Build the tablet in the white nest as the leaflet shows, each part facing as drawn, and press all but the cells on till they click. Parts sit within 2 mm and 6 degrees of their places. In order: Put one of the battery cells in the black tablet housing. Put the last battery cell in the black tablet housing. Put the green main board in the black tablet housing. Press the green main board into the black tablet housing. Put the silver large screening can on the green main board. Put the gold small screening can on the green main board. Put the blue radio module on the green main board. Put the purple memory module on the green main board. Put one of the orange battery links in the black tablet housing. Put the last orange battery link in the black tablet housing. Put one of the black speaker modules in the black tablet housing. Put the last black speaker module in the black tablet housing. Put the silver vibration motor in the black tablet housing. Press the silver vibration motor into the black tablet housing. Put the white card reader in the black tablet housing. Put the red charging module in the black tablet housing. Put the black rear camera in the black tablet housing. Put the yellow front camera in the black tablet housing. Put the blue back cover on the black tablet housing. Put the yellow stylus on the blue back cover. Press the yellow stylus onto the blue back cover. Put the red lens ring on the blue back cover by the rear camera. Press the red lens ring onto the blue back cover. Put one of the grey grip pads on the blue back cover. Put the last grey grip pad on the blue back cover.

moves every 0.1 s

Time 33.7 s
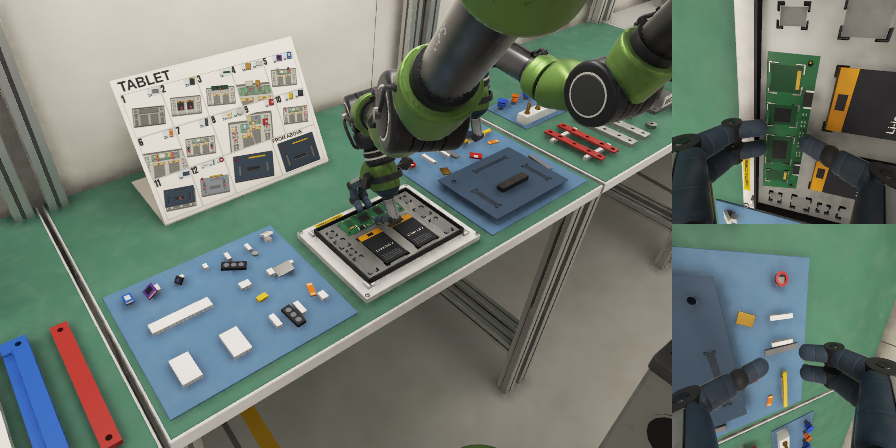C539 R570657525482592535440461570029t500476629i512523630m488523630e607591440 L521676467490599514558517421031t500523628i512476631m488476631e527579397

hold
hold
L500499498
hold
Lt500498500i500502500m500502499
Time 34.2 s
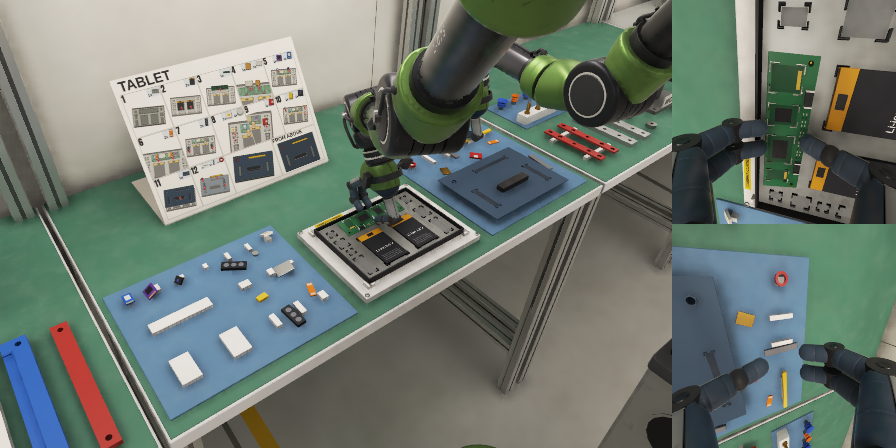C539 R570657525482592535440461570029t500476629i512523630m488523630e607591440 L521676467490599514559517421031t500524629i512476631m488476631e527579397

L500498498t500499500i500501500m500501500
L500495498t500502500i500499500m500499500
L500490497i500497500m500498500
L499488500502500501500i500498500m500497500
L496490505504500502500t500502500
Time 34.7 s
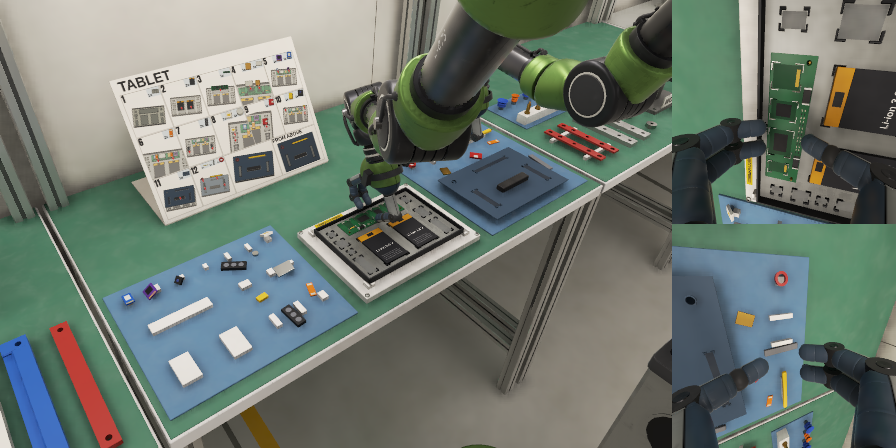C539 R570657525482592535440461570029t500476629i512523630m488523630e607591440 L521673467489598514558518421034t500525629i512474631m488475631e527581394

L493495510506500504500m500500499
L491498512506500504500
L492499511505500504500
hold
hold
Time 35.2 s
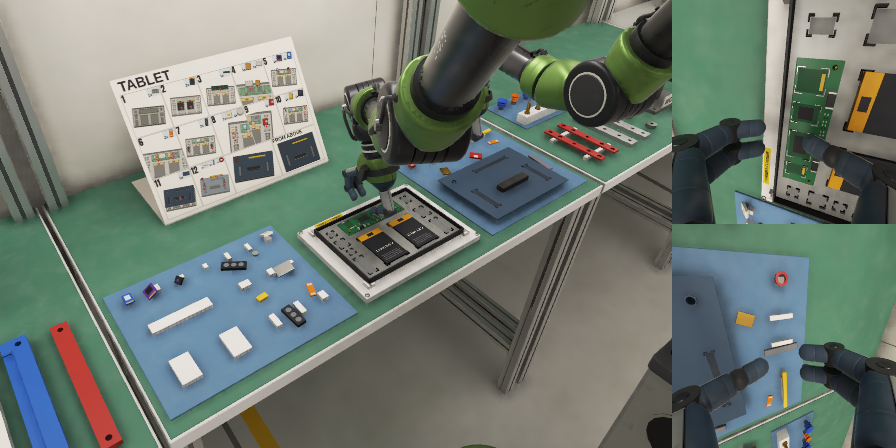C539 R570657525482592535440461570029t500476629i512523630m488523630e607591440 L518672472485597521557526422035t500527629i512474631m488474631e527581394

hold
hold
hold
L500500499
L500502499
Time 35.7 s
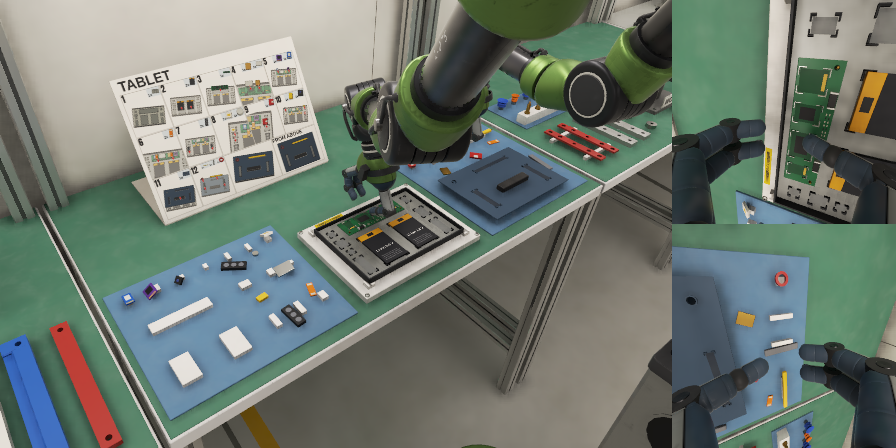C539 R570657525482592535440461570029t500476629i512523630m488523630e607591440 L518673472484596521557526422035t500527629i512474631m488474631e527581394

L500504499
L500506499
L500506499
L500506499
L500506498t500501501
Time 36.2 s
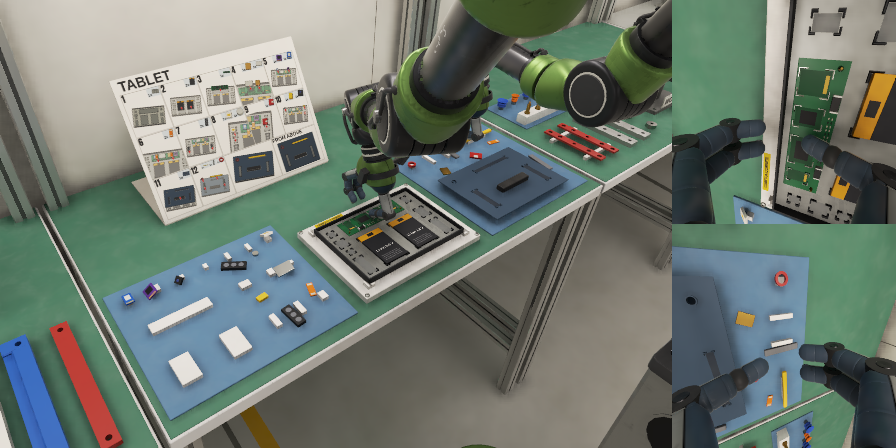C539 R570657525482592535440461570029t500476629i512523630m488523630e607591440 L518675473484596521557526422034t500525628i512474631m488474631e527579397

hold
L500499498t500502503
Lt500503503
hold
Lt500503502
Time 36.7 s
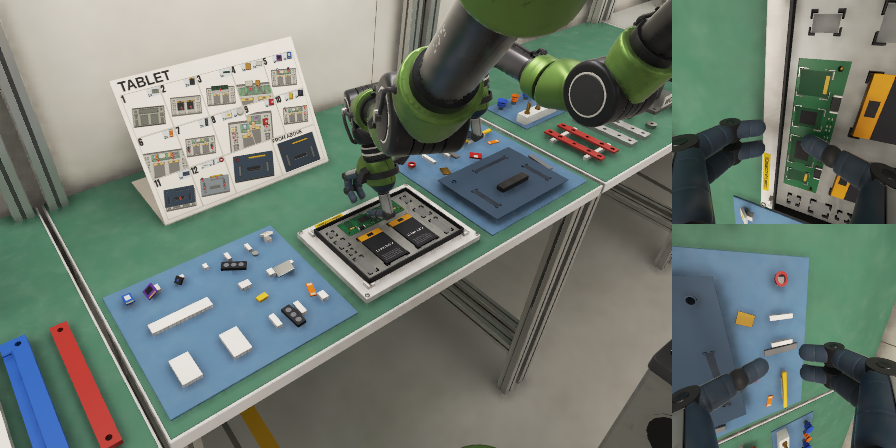C539 R570657525482592535440461570029t500476629i512523630m488523630e607591440 L518675473485597521557526422034t500525629i512474631m488474631e527579397

L500500498t500503502
hold
L500499497t500503502
L500494497
L498489494
L489486490501500500500t500503501
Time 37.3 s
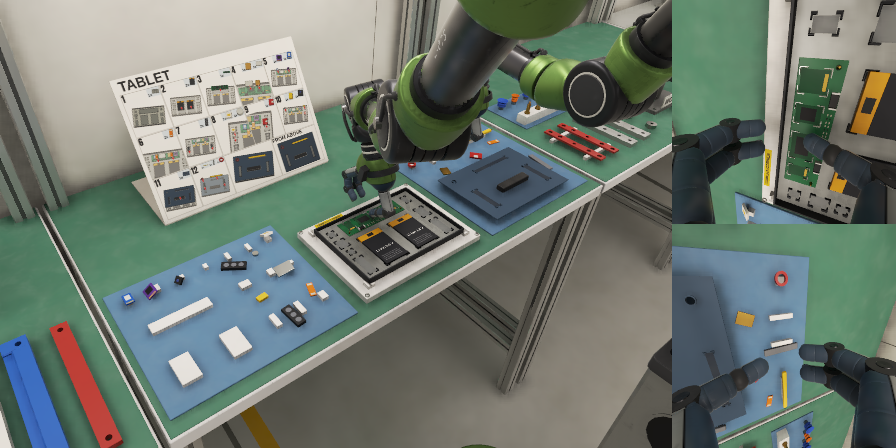C539 R570658525482592535440461570029t500476629i512523630m488523630e607591440 L517672472484596521557526422037t500528631i512474631m488474631e527581395

L477485485502500501500t500500499
L462485479503500502500t500498498
L452485475503500503500
L446486473503500503500
L444488472503500503500
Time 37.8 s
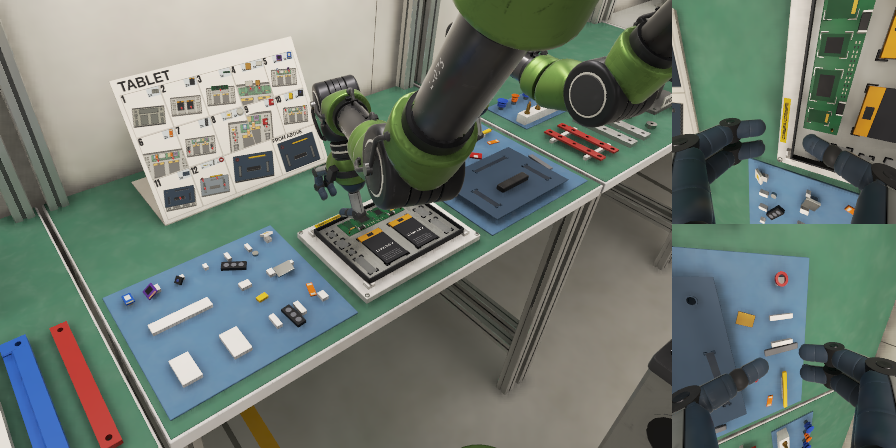C539 R570657525482592535440461570029t500476629i512523630m488523630e607591440 L500666463482595525556531423035t500527629i512474631m488474631e524588382

L443489472503500503500
L444490472503500503500
L444489473503500504500
L445489472503500504500
L444489473503500504500
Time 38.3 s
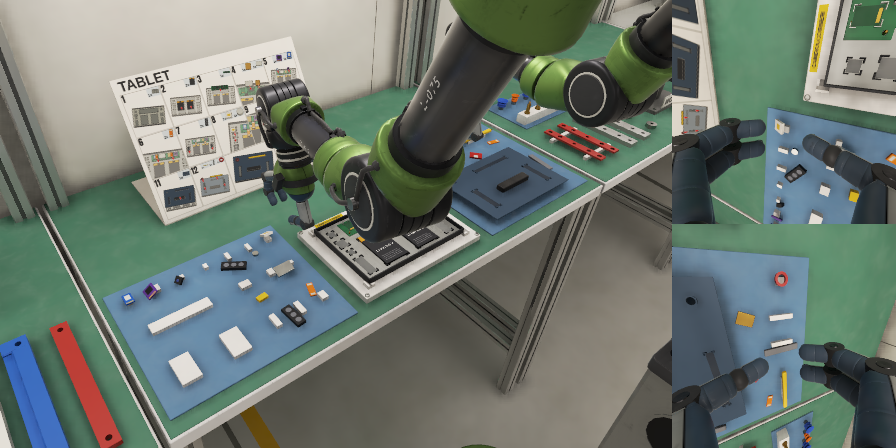C539 R570657525482592535440461570029t500476629i512523630m488523630e607591440 L475662452478593530555537425035t500527629i512474631m488474631e518591373

L446490473503500503500
L449490475503500503500
L454491477503500503500
L463492482502500503500
L474494486
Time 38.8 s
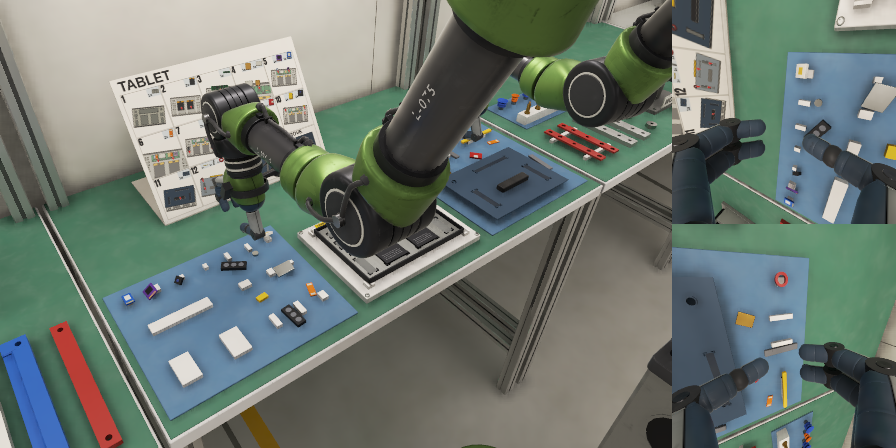C539 R570657525482592535440461570029t500476629i512523630m488523630e607591440 L455658443475591534553542426035t500527629i512474631m488474631e513592368

L485496492
L494498496
hold
hold
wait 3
L502500500
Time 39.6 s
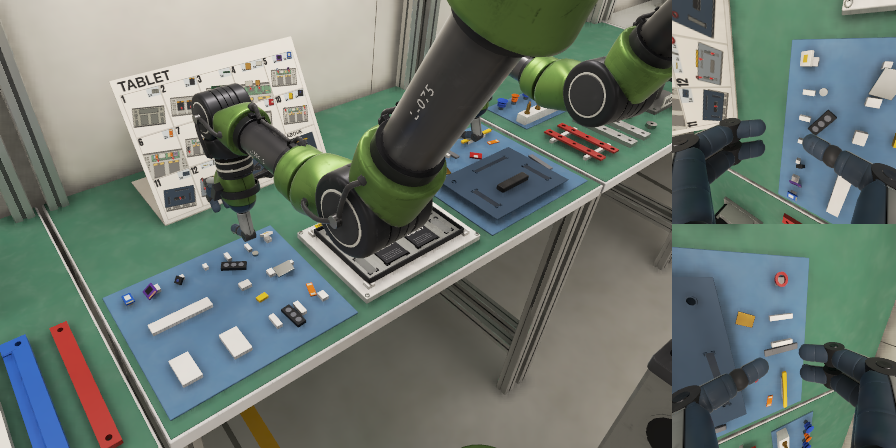C539 R570657525482592535440461570029t500476629i512523630m488523630e607591440 L453658441474591533553542426035t500527629i512474631m488474631e512592368

hold
hold
hold
L500499499
B505503500
B516511501
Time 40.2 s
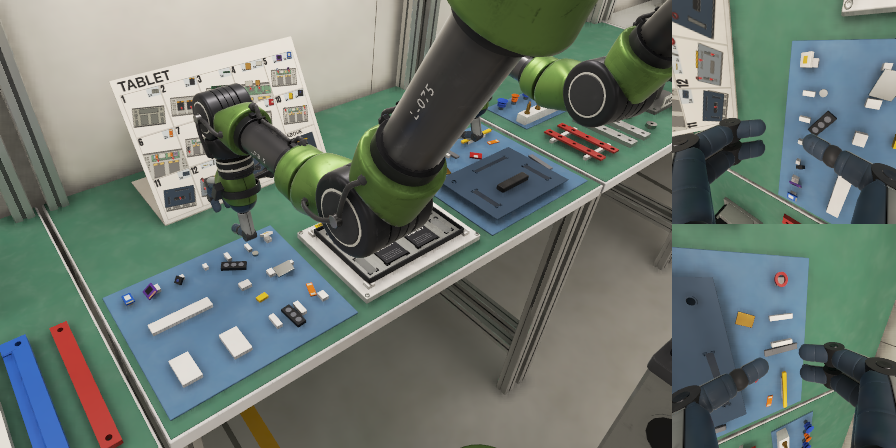C539 R569657525482592535440461570029t500476629i512523630m488523630e606591440 L453658442474591533553542426035t500527629i512474631m488474631e511592369

B527518502
B531521502
B528519502
B518512501
hold
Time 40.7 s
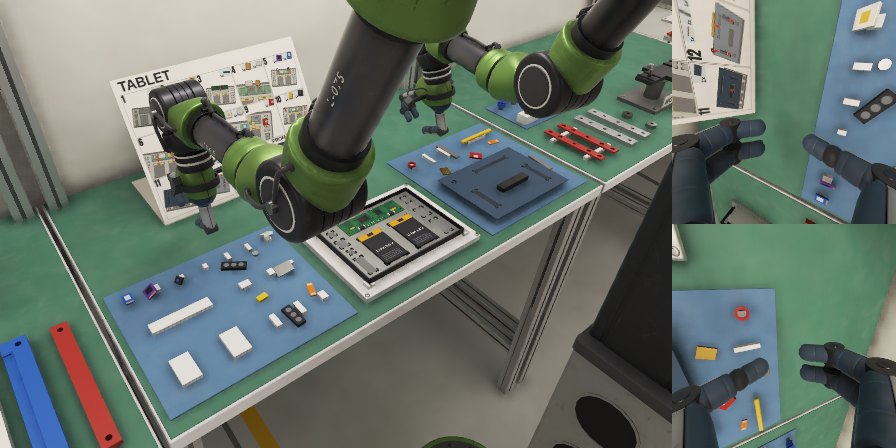C539 R550658532482592535439462569029t500476629i512523630m488523630e590590446 L434660448475591533554541427035t500527629i512474631m488474631e495592374

hold
hold
hold
hold
hold
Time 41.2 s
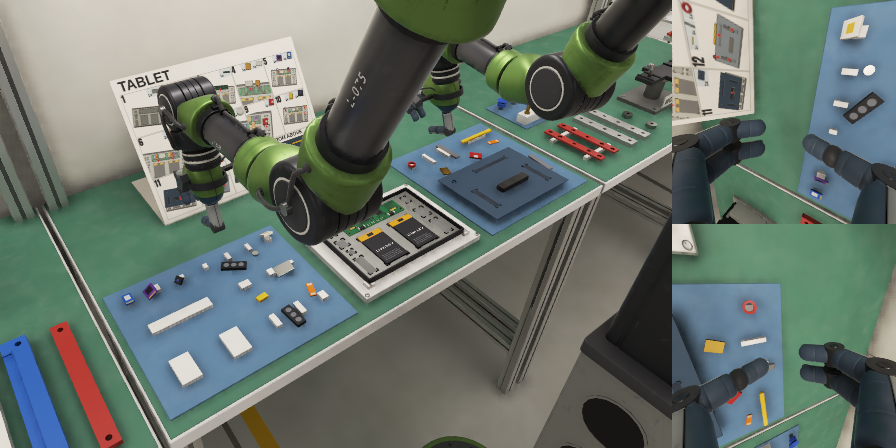C539 R554657530481592535440461569029t500476629i512523630m488523630e591591446 L438657446473590533553543427035t500527629i512474631m488474631e496592374

hold
hold
hold
hold
hold
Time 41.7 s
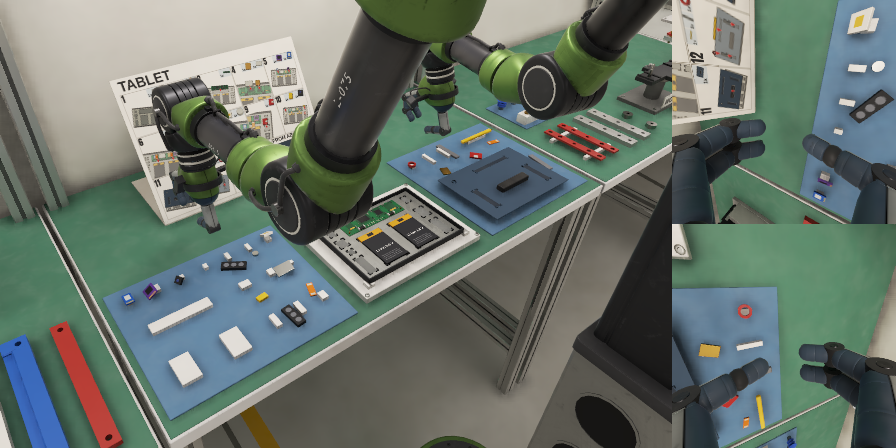C539 R553657530482592535439461569029t500476629i512523630m488523630e591591445 L437658446474591533553542427035t500527629i512474631m488474631e496592373

hold
R493501492499493500500t500498500i500502500m500502500 L497502497499496499500t500496500i500505500m500504500
R487502482497485499500 L495503493498491498500t500495500m500505500
R479503469495475499500 L492503487497485497500i500505499m500505500
R473503461494467498500 L490503483496481497500t500498499i500502499m500501499
